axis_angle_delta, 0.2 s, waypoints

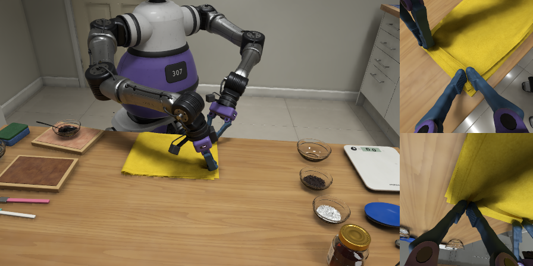R 684 -266 771, 18 30 -94, -85 53 1, 2. L 576 -174 772, 15 -68 -72, -98 -21 0, 1. Camera 1231 -802 1356, -64 56 -53, 65 76 2

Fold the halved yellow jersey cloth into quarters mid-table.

right position: 0.0 0.0 -0.1; rotation: -0.80 0.60 0.00 0.5; gripper: 3.0
left gripper: 0.0
